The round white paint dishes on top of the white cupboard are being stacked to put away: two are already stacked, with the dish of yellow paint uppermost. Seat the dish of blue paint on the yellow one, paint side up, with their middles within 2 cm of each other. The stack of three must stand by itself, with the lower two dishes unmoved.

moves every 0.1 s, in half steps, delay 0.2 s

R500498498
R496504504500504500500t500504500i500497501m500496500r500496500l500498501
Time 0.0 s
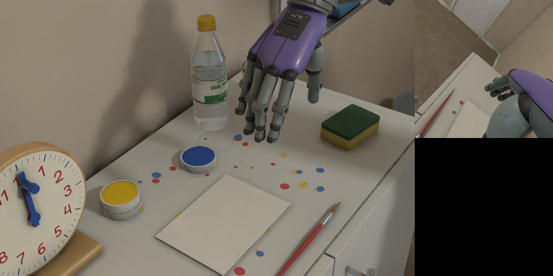C536 R525604407500600499439499421093t515490622i521603619m504605623r487605619l472601598e561558421

R489512511500512500500t500505500i500496501m500495500r500495500l500497502
R480524522502520502500i500496501m500495500
R471532530502528502500t500504500m500495500r500496500
R465538537502534502500t500505500m500495500r500495500l500497501
R462542543502538502500m500496500l500497502
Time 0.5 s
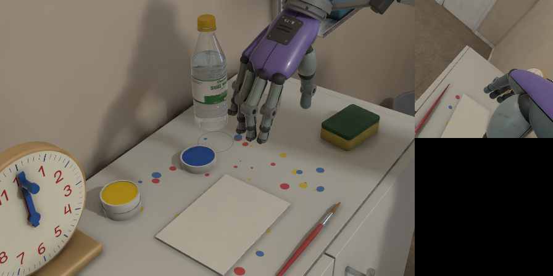C536 R520610412499600500427499432088t515496622i521599620m504598623r488599620l472598600e560562422

R462544543502538502500i500499501l500498501
R463544541504538502500i500496501l500501500
R465544541504538502500l500499501
R467544539504538502500i500497501
R469544540504540502500
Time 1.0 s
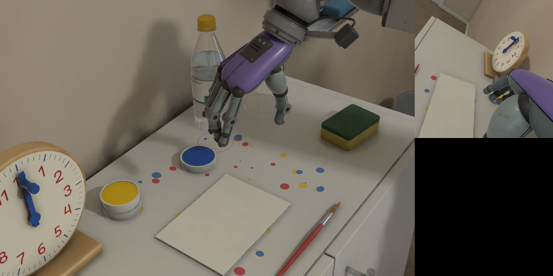C536 R511620423499600501410499457081t515500622i521596621m504596623r488596620l472596601e557572426

R467542539504538502500
R463542541504538500500
R461544541504538500500
R456548545504534502500
R452554550504526502500
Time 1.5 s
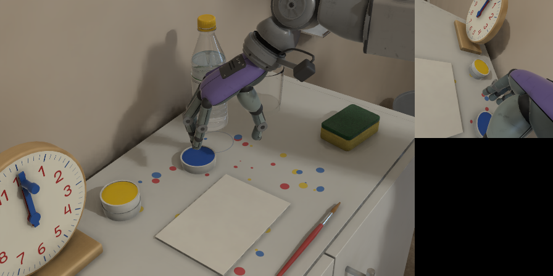C536 R501632434500600503400500491080t515500622i521595622m504596623r488596620l471595602e551582427

R458550547502516500500
R471538538502508500500
R484520523
R495506508
hold
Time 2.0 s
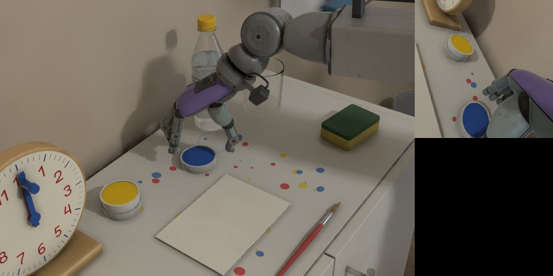C536 R492644444500600504400500504080t515500622i521595622m504596623r488596620l471595602e542591433

hold
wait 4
R500496498
hold
hold
R502498498
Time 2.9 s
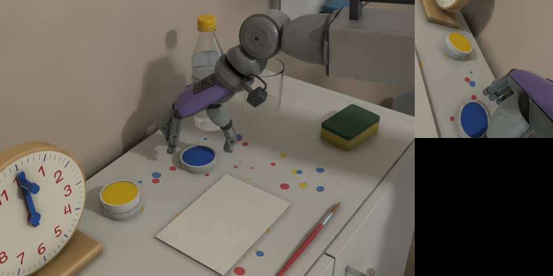C536 R492643445500600505400499504080t515500622i521595622m504596623r488596620l471595602e542591433

R502500498
R500504498
R498508500
R498508500
R500508500
R498508500
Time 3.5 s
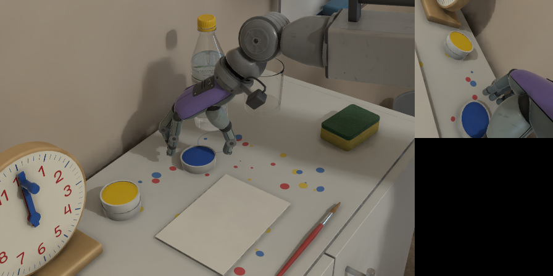C536 R491645445500600505400500504080t515500622i521595622m504596623r488596620l471595602e541593433

R498508500
R498508498
R500510498
R500508498
R500508498
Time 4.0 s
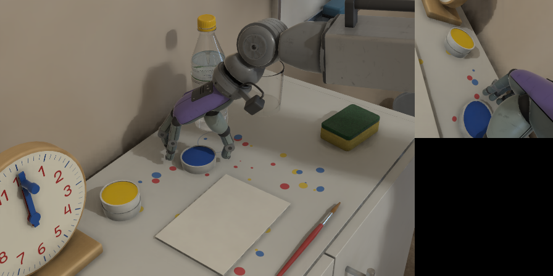C536 R491648445500600505400500504080t515500622i521595622m504596623r488596620l471595602e541595433

R500508498
hold
R500500500
hold
hold
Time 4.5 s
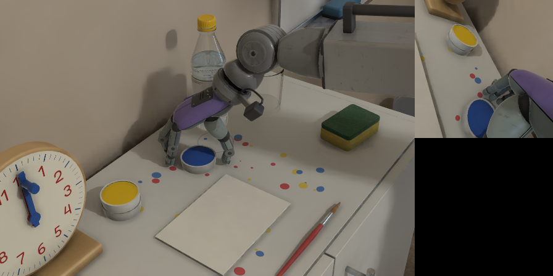C536 R491650445500600505400500504080t515500622i521595622m504596623r488596620l471595602e541597433

R502498498
Rt500503500i500496501m500496500r500497500l501497501
Rt500504500i500495501m500495500r500496500l501496502
Rt500504500i500495501m500495500r500496500
Rt500504500i500495501m500495500r500496500
Rt500503500i500495500m500495500r500496500l500497501
Rt500503500i500495500m500495500r500496500l500496501
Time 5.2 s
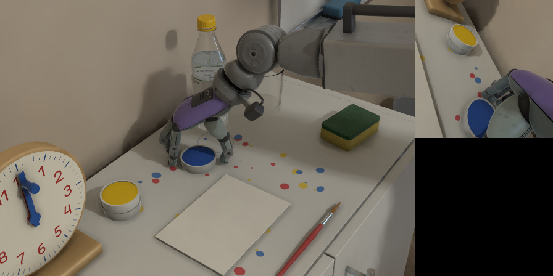C536 R491650445500600505400500504070t515504622i521589623m504590623r488591620l472591604e541597433

Rt500503500i500496500m500495500r500496500
Rt500503500i500495500m500495500r500496500l500499500
Rt500503500i500494500m500495500r500496500l500502500
Rt500503500i500495500m500495500r500495500
Rt500504500i500495500m500495500r500495500
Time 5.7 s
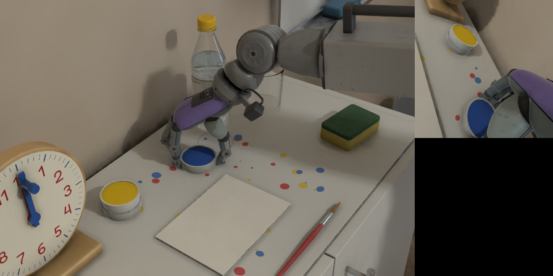C536 R491650445500600505400500504057t515509622i521580623m504581623r488584620l472588604e541597433

Rt500501500i500499500m500499500r500495500l500497501
Rt500508499i500496500m500499499r500493500l500494502
Rt501515498i500493500m500497499l500491502
Rt501519497i500490499m500494499l500490502
Ri499488499m500493499
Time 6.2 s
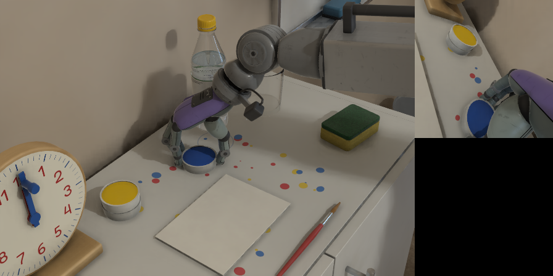C536 R491650445500600505400500504054t515511622i521580623m504581623r488576620l472583606e541597433

Rt500517497i499487499m500491499r500498500l500495501
R500494498
R496480496
R491462491
R483440483
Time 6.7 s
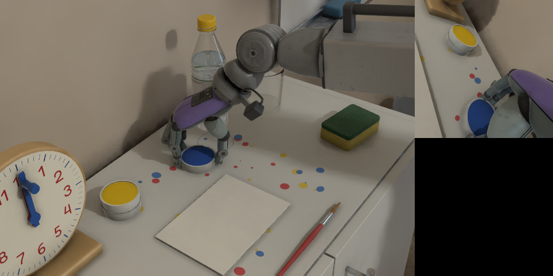C536 R490647444500600505400499504053t516512623i521580623m504581623r488574620l472575608e540595433

R472428472
R456432454
R439452441r500497499
R427474430
R424492426
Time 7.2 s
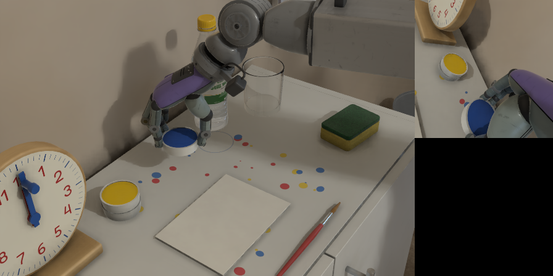C536 R480633435500600505400500504053t516513623i521580623m504581623r488574620l472575608e531583426

R430506426
R437512433
R452510450
R468504469
R487500487
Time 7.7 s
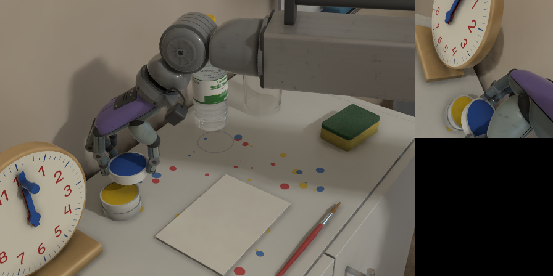C536 R463635418500600505400500504053t516512623i521580623m504581623r487573619l472575608e514584411

R498498496t499517497i500487499r500499500
R502498498
hold
hold
R502500500
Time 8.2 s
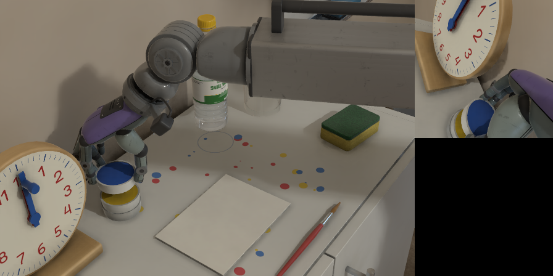C536 R461635417500600505400500504053t515512623i521579623m504581623r487573619l472575608e513584410

R502504500
R502508500
R504510500
R504510500
R502510500
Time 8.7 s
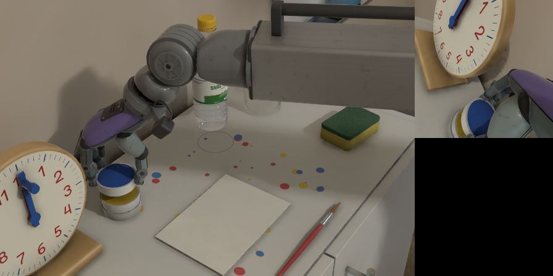C536 R461637417500600505400500504053t515512623i521579623m504581623r487573619l472575608e513586410

R500508500
R502508500
R502508500
R502508500
R502508498
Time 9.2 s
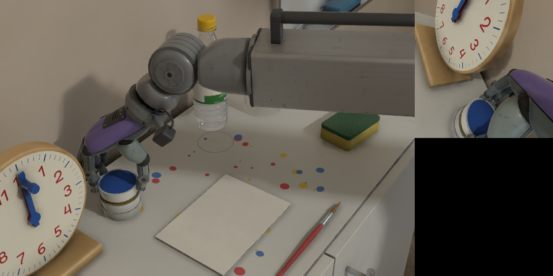C536 R461640417500600505400500504053t515512623i521579623m504581623r487573619l472575608e513589411

R502508498
hold
R502496500
hold
hold
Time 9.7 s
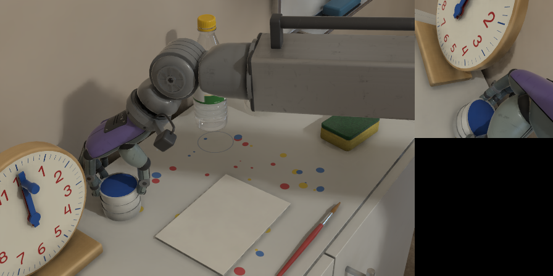C536 R461641417500600505400500504053t515512623i521579623m504581623r487574619l472575608e513590411

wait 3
R500498498t500511498i499492499m501495499r500499500
Rt500502500i500499500m500499500r500499500
Rt500499500i500501500m500501500r500501500
Rl500501500
Rt500499500i500501500m500501500r500502500l500502500
Rt500499500m500501500l500502500
Rt500496500i500504500m500504500r500504500l500504499
Rt500493499i500507500m500507500r500510500l500509498
Rt500492499i500510499m500509500r500516500l500513496
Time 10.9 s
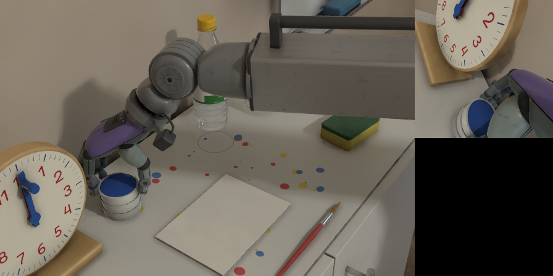C536 R461641417500600505400500504058t515510623i521582623m504583623r487576619l472577607e513590411

Rt500493499i500510498m500509499r500515500l501510497
Ri500506499r500511500l500508497
Rm500503500l500506498
R502492500
R502476500
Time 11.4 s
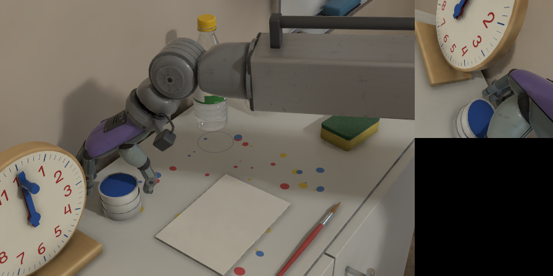C536 R461641417500600505400500504080t515500622i521594622m504595623r487594620l472591603e513590411

R506452498
R516426497
R535416495
R555426490
R563442487
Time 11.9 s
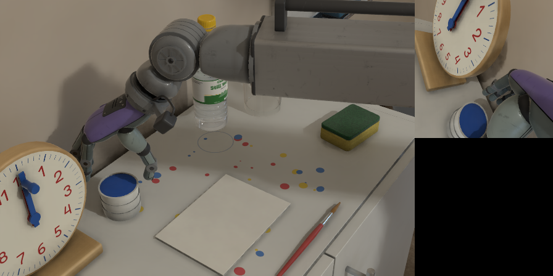C536 R463630417500600505400499504080t515500622i521594622m504595623r487596620l472595602e516578410

R555460490
R537474495
hold
R506496498
hold
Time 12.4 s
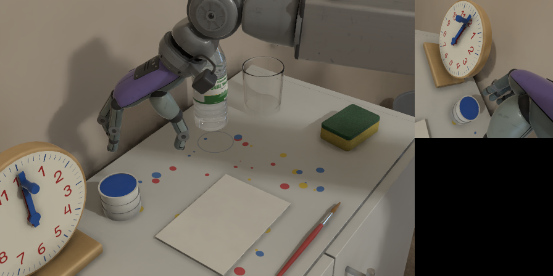C536 R475619415499600505400499504080t515500622i521594622m504595623r487596620l472595602e527570408

hold
hold
hold
hold
hold
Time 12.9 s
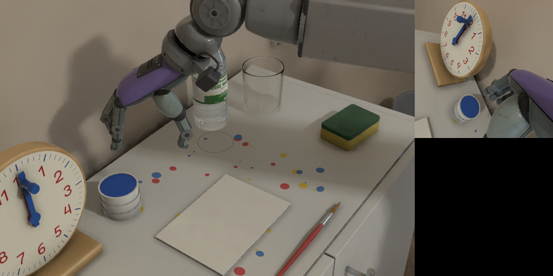C536 R476619415500600505400500504080t515500622i521594622m504595623r487596620l472595602e527570408

hold
hold
hold
hold
hold
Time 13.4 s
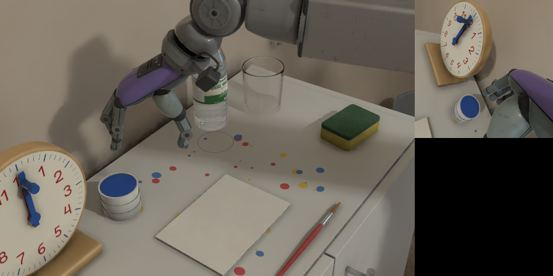C536 R476619415500600505400500504080t515500622i521594622m504595623r487596620l472595602e527570408

done
